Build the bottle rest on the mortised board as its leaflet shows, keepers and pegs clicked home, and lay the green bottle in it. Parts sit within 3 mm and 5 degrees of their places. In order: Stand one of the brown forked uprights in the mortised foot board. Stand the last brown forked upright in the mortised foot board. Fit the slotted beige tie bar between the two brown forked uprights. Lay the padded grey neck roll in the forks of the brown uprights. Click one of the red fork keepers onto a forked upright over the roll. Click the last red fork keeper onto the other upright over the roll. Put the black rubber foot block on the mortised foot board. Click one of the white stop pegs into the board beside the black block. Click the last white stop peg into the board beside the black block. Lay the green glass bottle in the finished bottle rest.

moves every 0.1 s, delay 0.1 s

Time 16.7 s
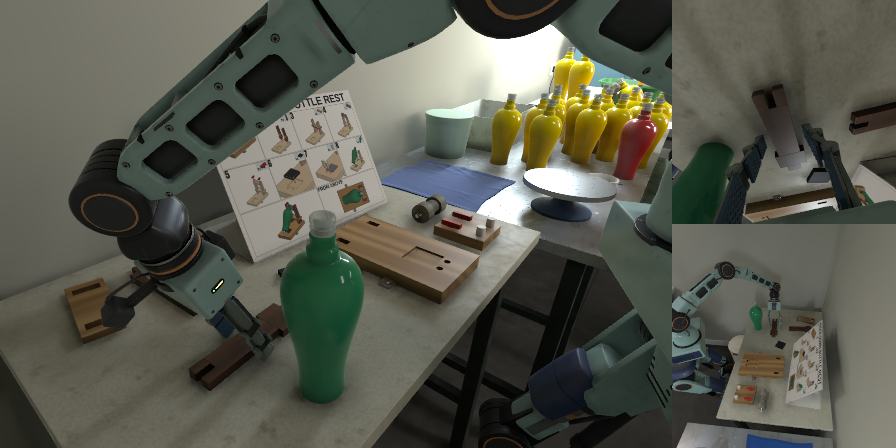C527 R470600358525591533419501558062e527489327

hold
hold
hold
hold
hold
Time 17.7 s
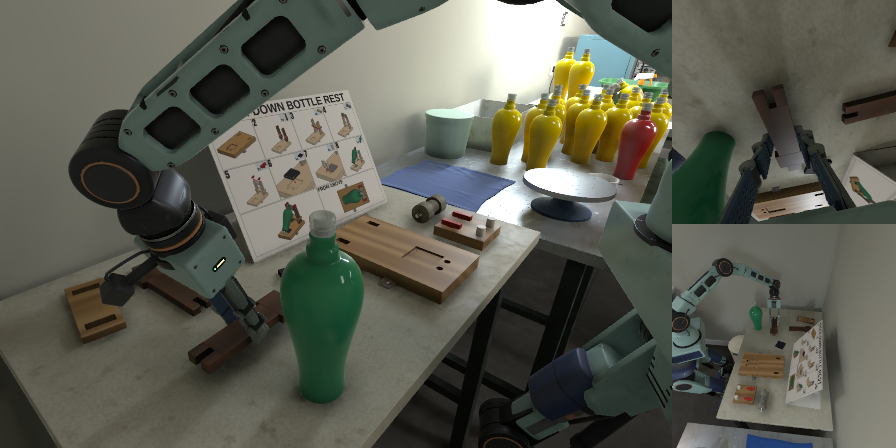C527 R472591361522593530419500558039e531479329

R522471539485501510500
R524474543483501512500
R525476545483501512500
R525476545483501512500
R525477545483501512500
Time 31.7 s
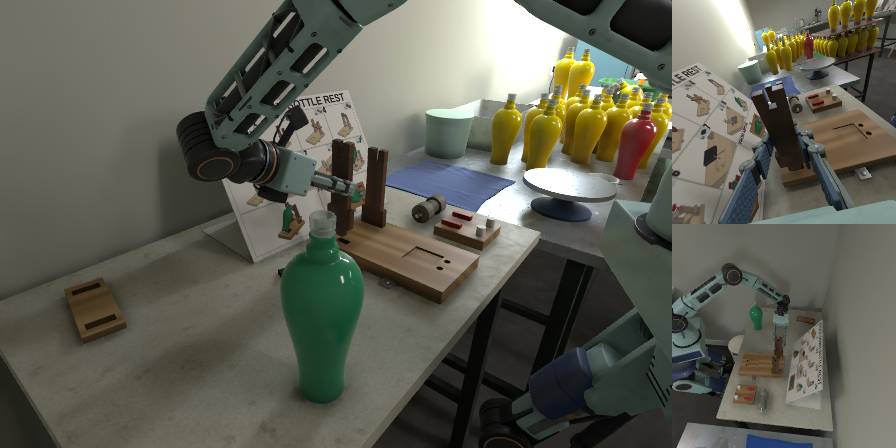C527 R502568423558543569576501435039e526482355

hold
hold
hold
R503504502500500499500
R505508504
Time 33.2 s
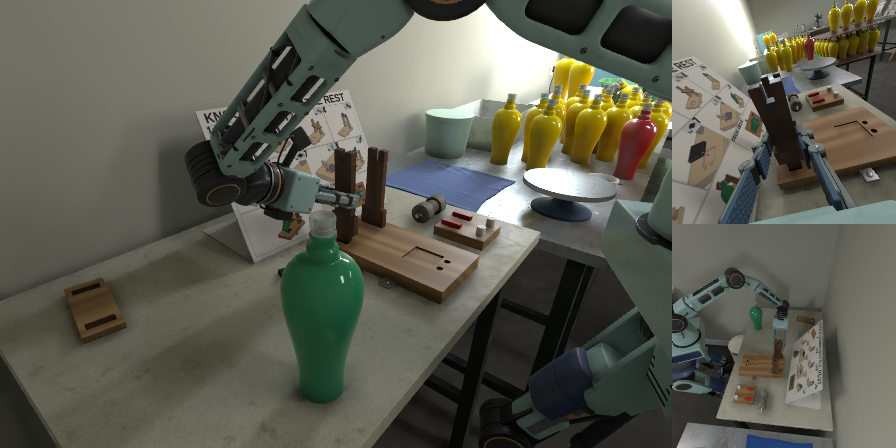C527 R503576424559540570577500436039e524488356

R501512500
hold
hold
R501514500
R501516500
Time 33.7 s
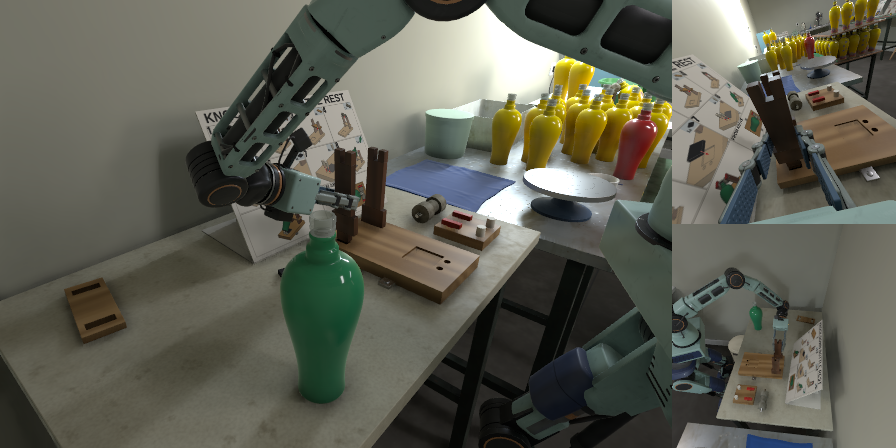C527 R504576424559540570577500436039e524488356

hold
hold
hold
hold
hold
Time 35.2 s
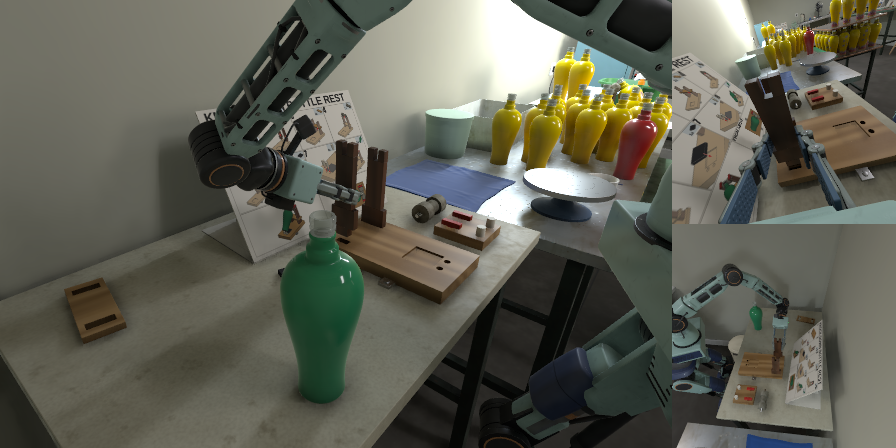C527 R504573424557545568577500436039e526482357

hold
hold
hold
R500505500
R499510499501501499500
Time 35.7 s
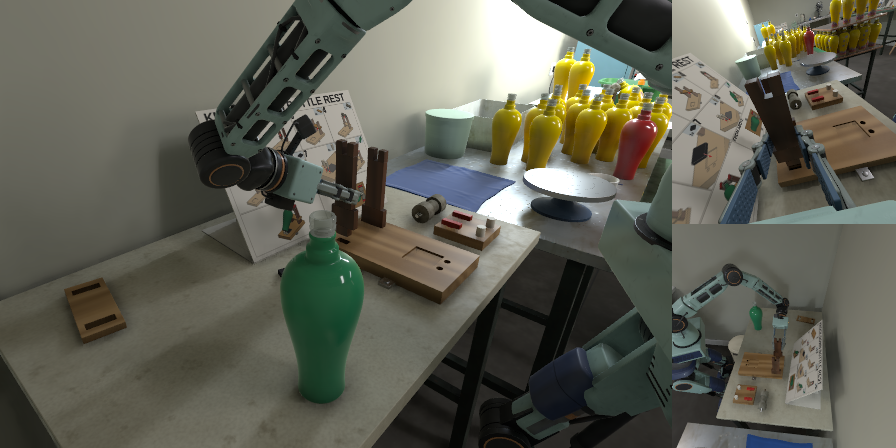C527 R504574424557545568577500436039e526483357

R499510499
R500509500
R501509500
R500512500
R500515501
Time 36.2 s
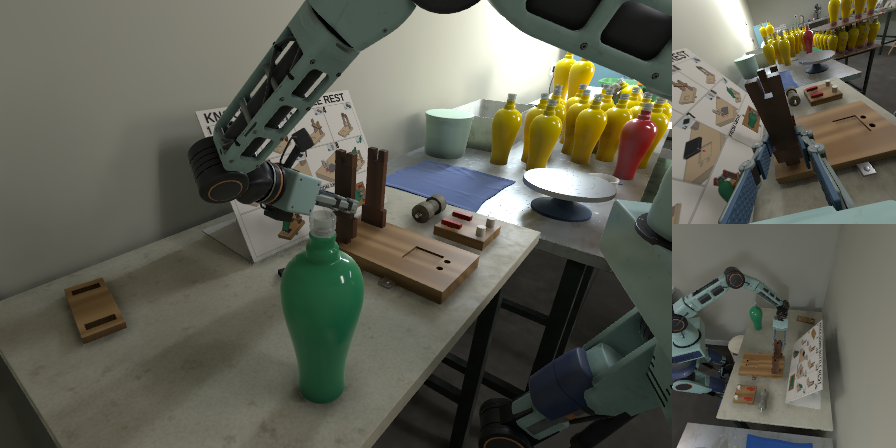C527 R503580424558544568576500435039e524488357

R500512500500500500500
R501507500
hold
hold
hold
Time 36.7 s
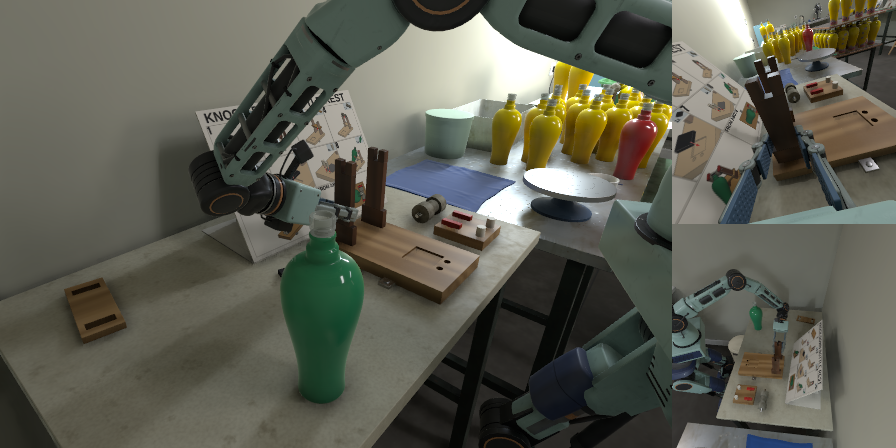C527 R503582424558544569576500435039e523490357

hold
R501504500499500500523
hold
hold
hold
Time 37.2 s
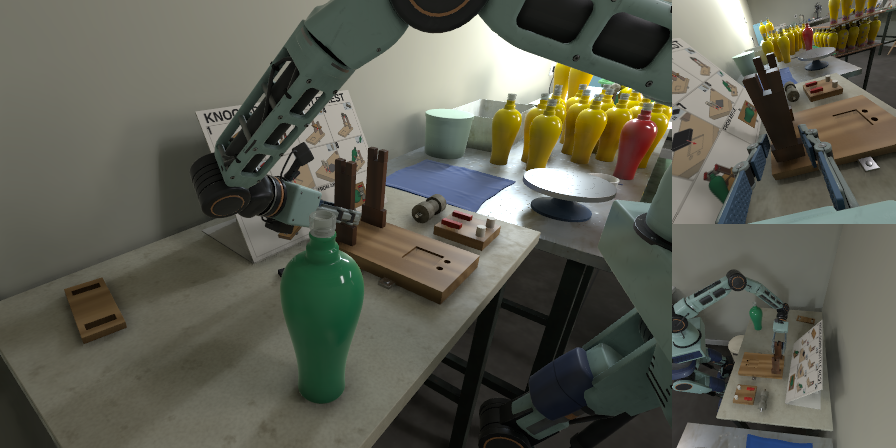C527 R504583424558544568576499435062e523490357

hold
hold
hold
hold
R492493491500500500514
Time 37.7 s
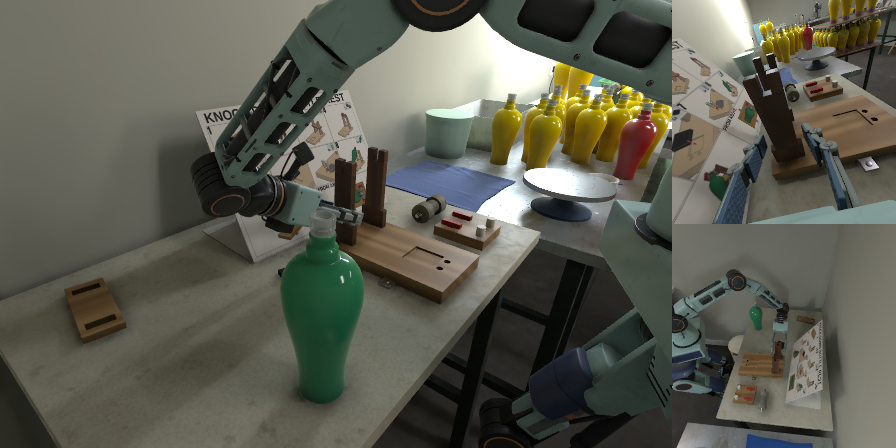C527 R504583424558545568576499435062e523490357

R482487480499499500500
R470490472493494500500
R462496469487489500500
R456503468483485500500
R452508467482482501500
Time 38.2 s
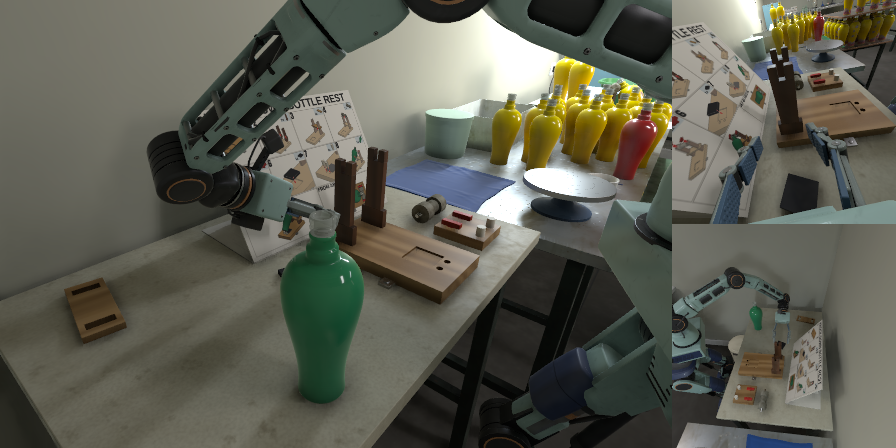C527 R486579410548557567585489448076e524489354

R450510467482480501500
R450510467483478501500
R450511467484476502500
R450510467486475503500
R450510467488475503500
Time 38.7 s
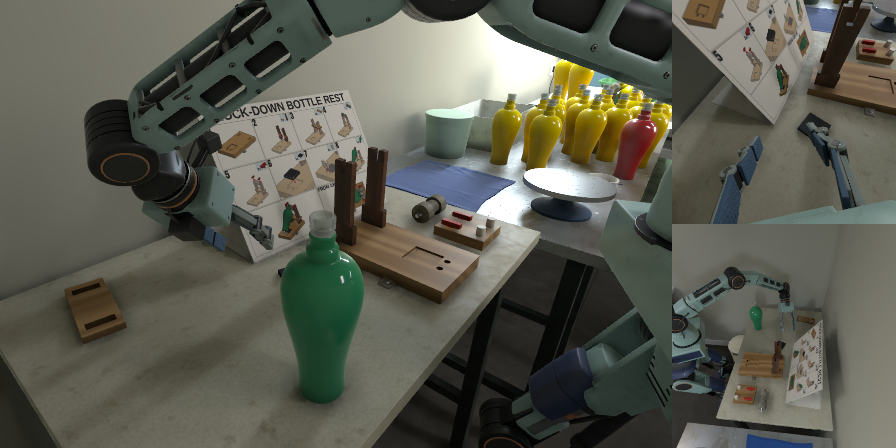C527 R458585392519578560598483492076e523490352

R450510467489475504500
R449510467491473505500
R450510467493473506500
R450510466495473507500
R452509468497474507500
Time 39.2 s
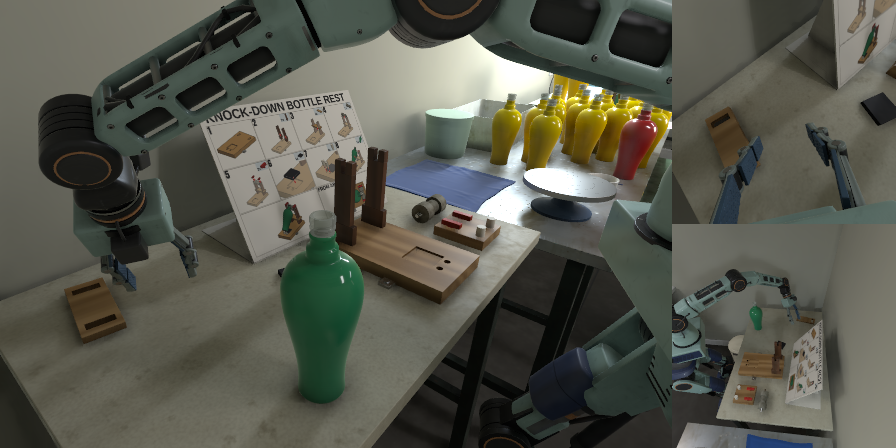C527 R430590375485586549591493541076e522496350

R461507474498479506500
R471505482499484505500
R483504490500490504500
R493503495
R498501499
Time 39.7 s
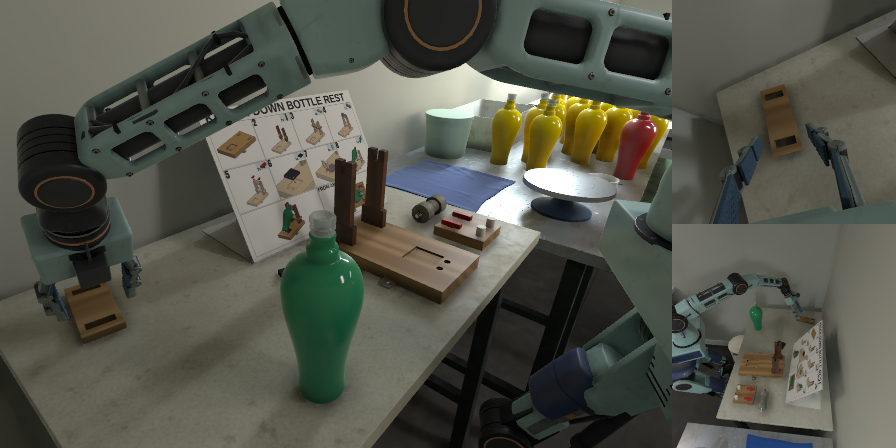C527 R416592367468585542578499562076e520501349

hold
hold
hold
hold
R496510505499499500500
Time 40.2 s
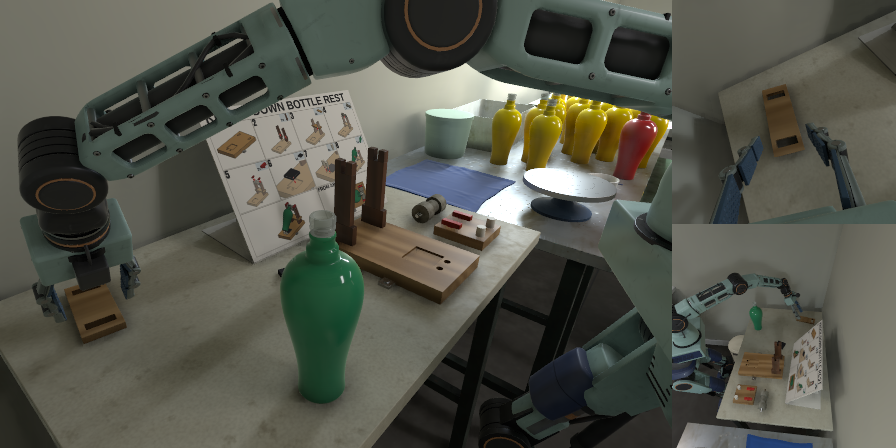C527 R416592367467585542578500562076e520501349

R492520510
R491522512
R492517508
R496510504
hold
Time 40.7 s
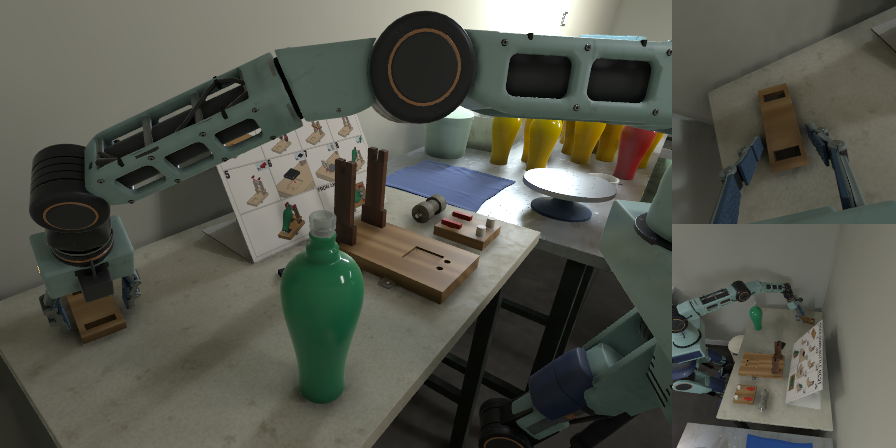C527 R413602371467585541578500563076e519513351

hold
hold
hold
hold
R499499500
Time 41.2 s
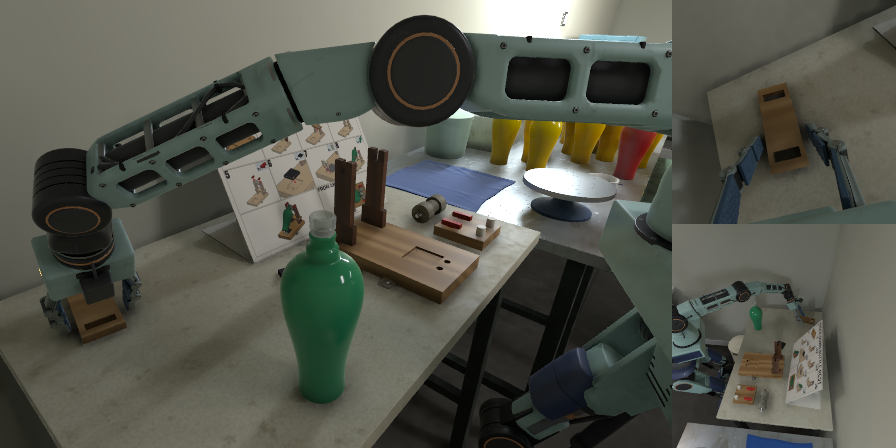C527 R413601371467585541578500563076e519513351

hold
hold
hold
R500500500500500500471
hold
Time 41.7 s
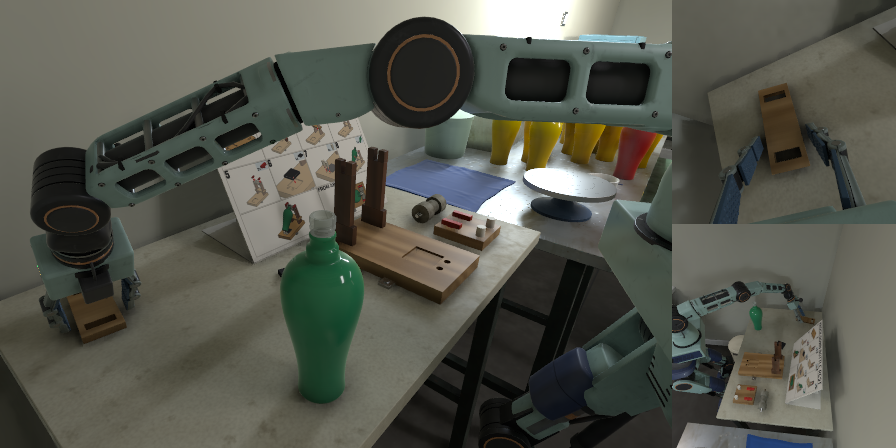C527 R413601371467585541578500563073e519513351

hold
hold
hold
hold
hold
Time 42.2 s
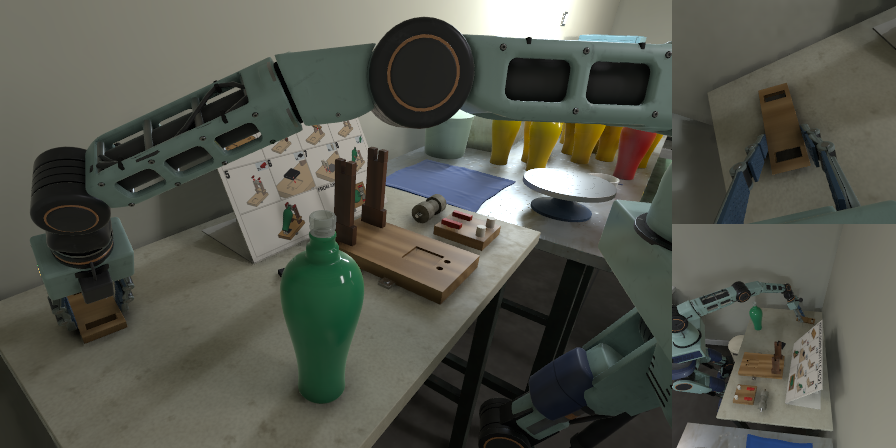C527 R413601371467585541578500563056e519513351

hold
R501485501
R505469503500502500500
R516458511498507499500
R528458518496511498500
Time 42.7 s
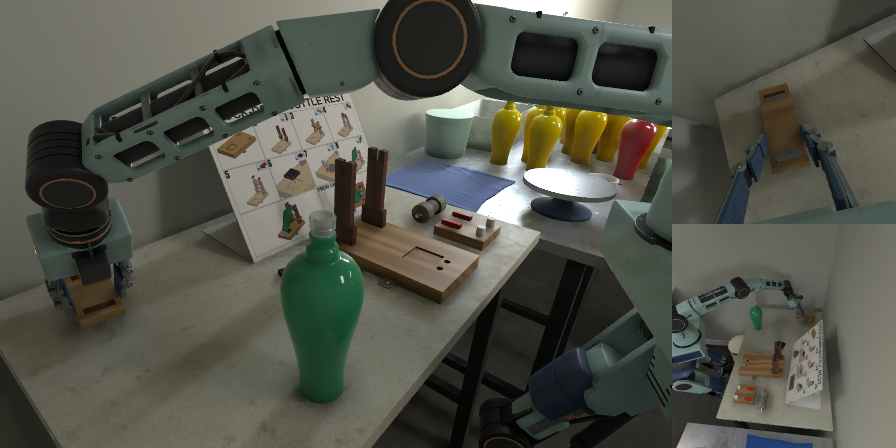C527 R416590373469585541580501560056e520501353

R536458524495514498500e514447521
R540459527495517498500
R542460528496518497500
R542461527497517497500
R541461527497517497500
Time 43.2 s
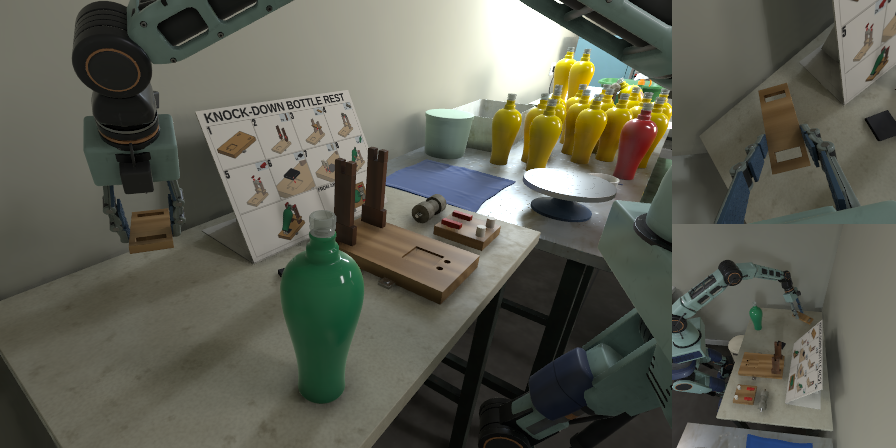C527 R437567386482589541594503534056e532473362

R542462529497519497500
R544466529498520497500
R546470530499520497500
R548474532500521497500
R550480533500521497500
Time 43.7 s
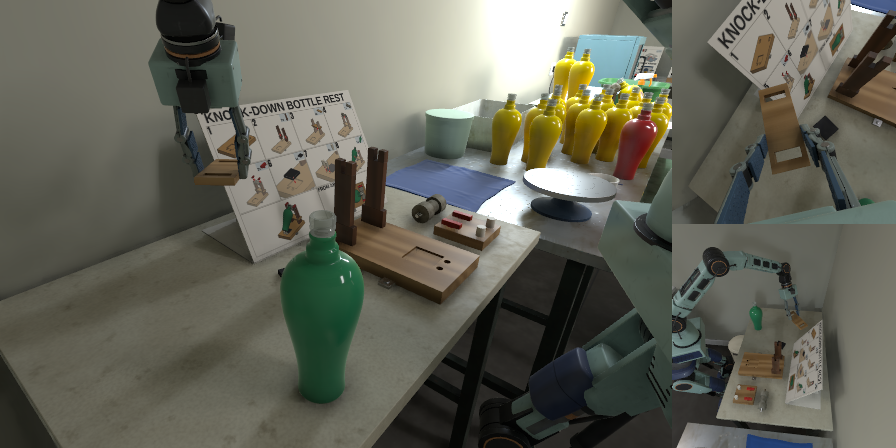C527 R462549402501591542600500498056e545457367

R552486534501522497500
R553490535502523497500
R553495535503523497500
R553499536504523497500
R552500535505522497500
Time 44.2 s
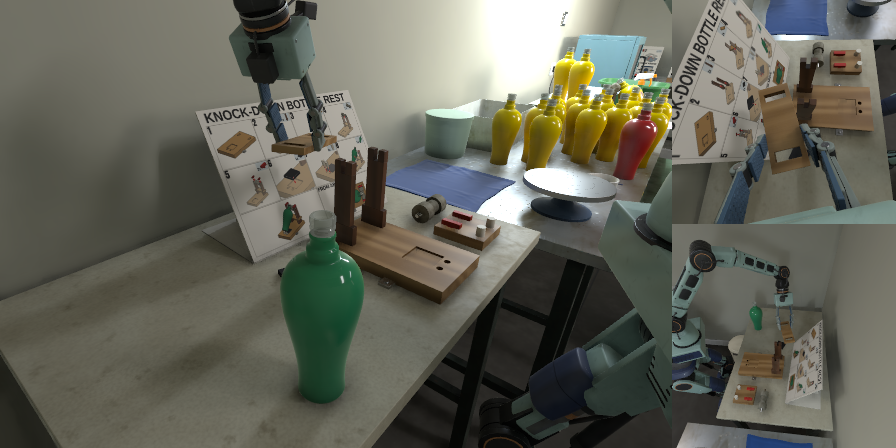C527 R491545420522589540590498457056e555449370

R550501533506521497500
R537508524505515498500
R522513515503509498500
R510511507502504499500
R503505502
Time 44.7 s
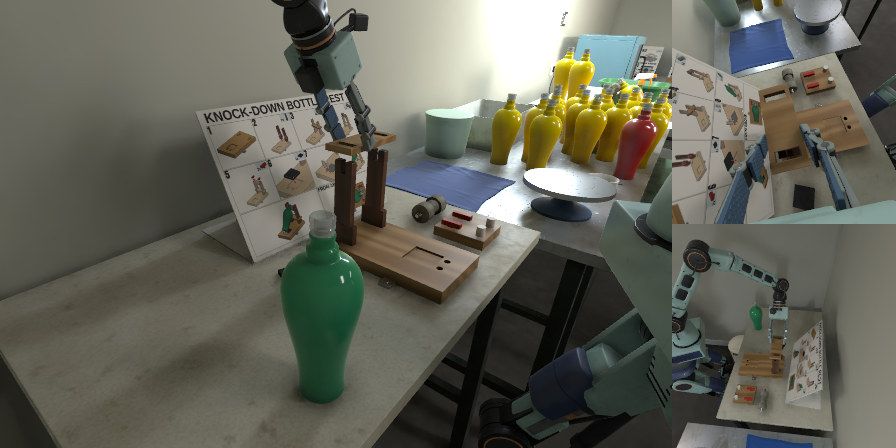C527 R509549431534585540577499436056e557448373

R501501500
R500500500500501500500
hold
hold
hold
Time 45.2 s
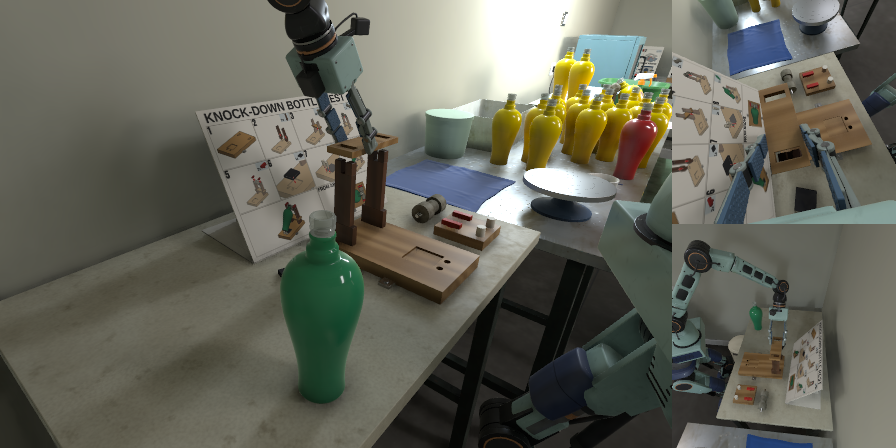C527 R509549431535585540576499435056e557448373

hold
hold
R500505499501499499500
R499510498
R499511498
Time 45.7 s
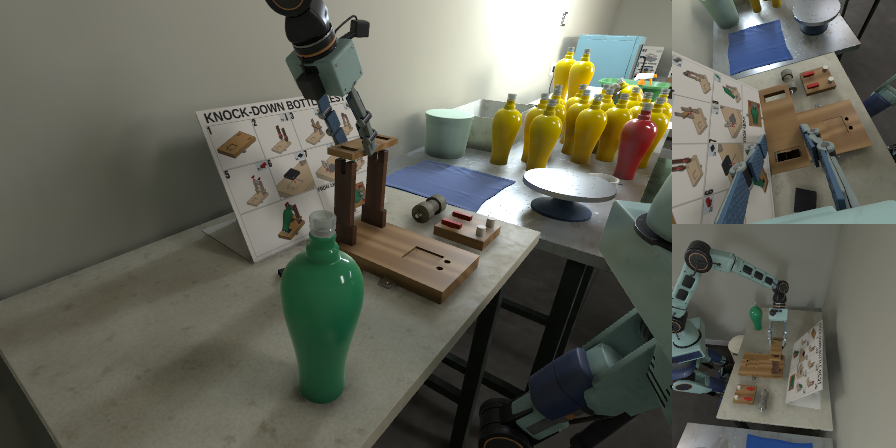C527 R509551430535584541577499436056e556449373

R500511500
R500519500
R500527500
R500532500
R500532500
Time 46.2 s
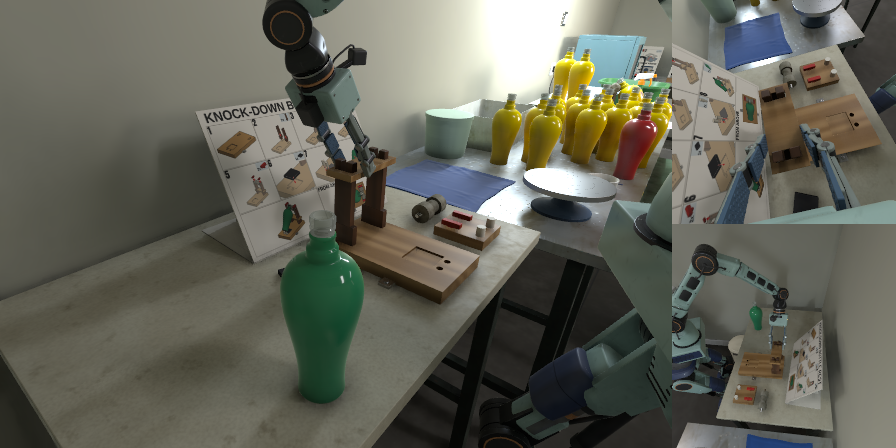C527 R509563430535584541577499436056e551453374

R500533500
R499532500
R500531500
R500528500
R500522500
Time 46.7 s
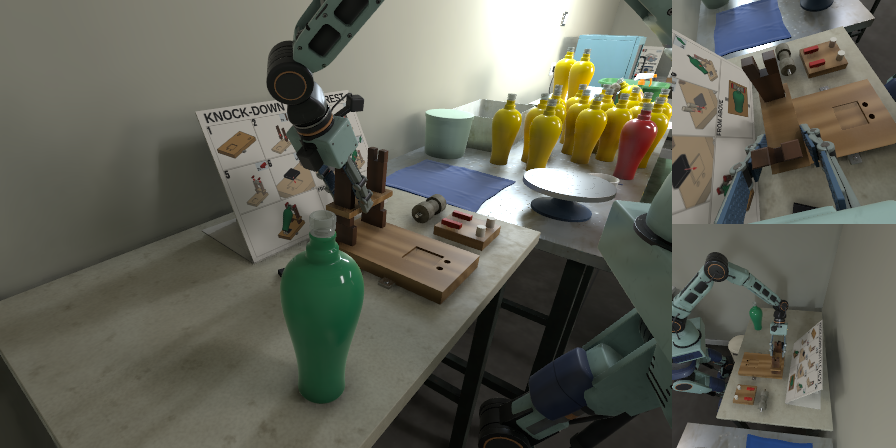C527 R509581430535584541577499436056e544461376

R500515499
R500507499
hold
hold
hold
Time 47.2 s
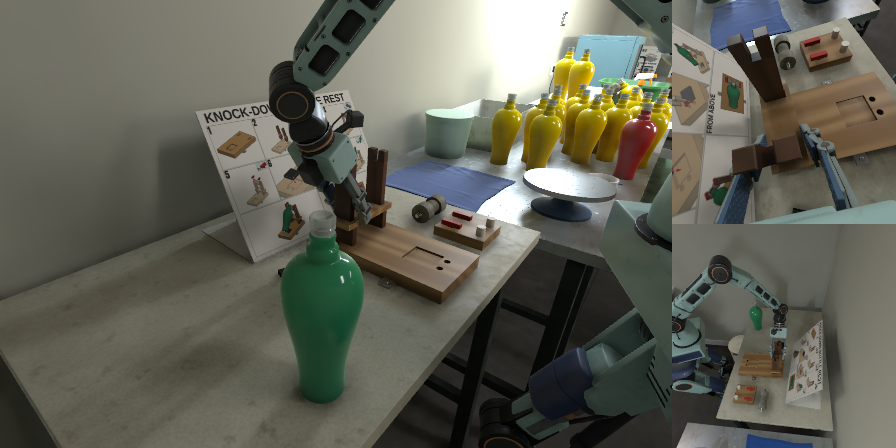C527 R509584430535584541577499436056e542463377

hold
R500502500500500500515
hold
hold
hold
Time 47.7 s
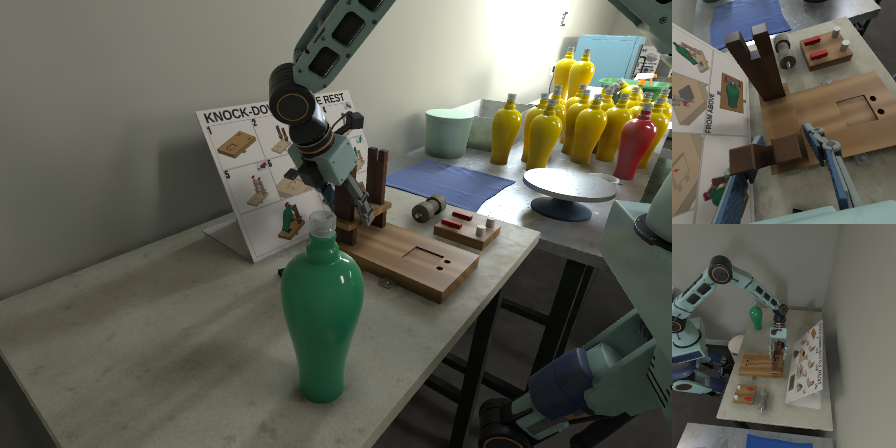C527 R509585430535584541577499436072e542463377

hold
hold
R499484499
R499467499
R499452498
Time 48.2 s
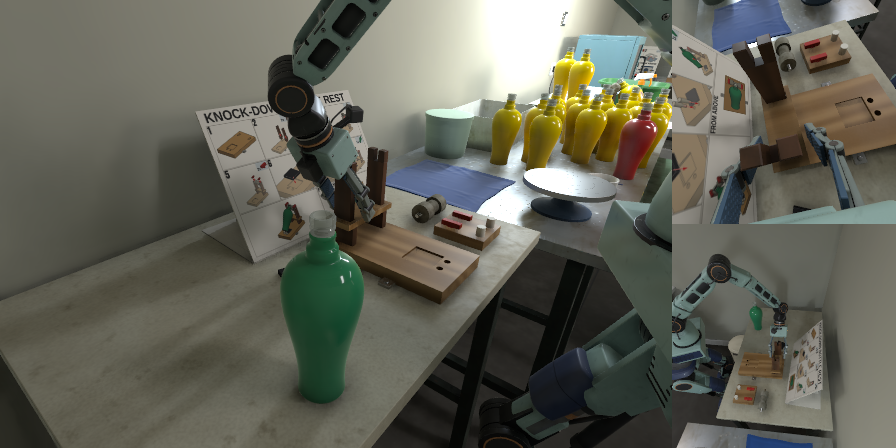C527 R509578430535584541577500436072e545460376

R499443498
R499438498
R500438499
R500438500
R501438501
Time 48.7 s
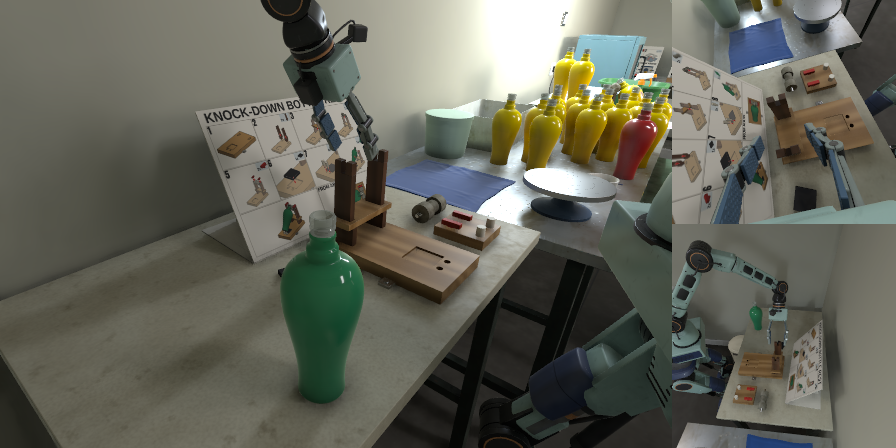C527 R508545429534585541577500436072e558447371

R501437501
R502438501499501499500
R502439501
R502439503
R505440506499500501500
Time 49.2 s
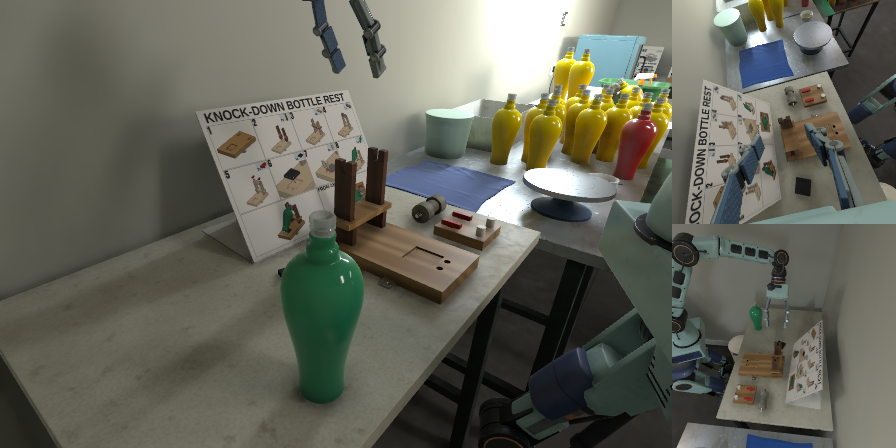C527 R509510430534585540577499436072e566441369

R511441511498500502500
R522449519495500503500
R531458527492501505500
R539473535490501507500
R543486540489500509500
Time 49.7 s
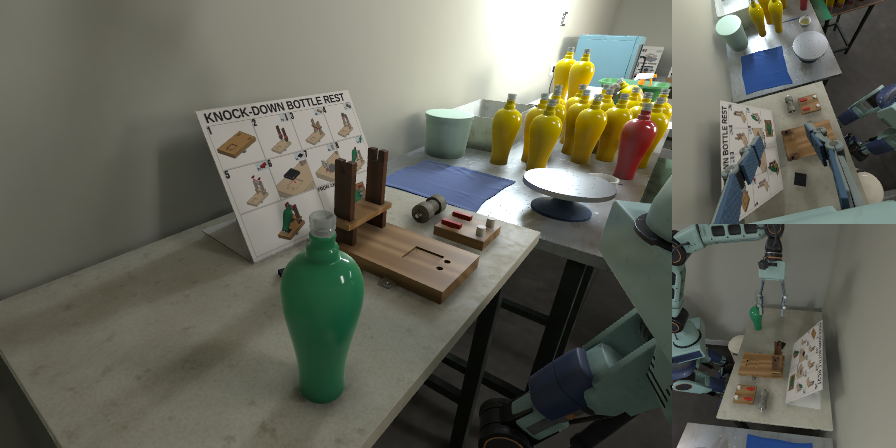C527 R523485441526592529577499436072e576437372

R545500541489500509500
R544511540489500509500
R540525536490500508500
R535537531491500507500
R525548522494500505500
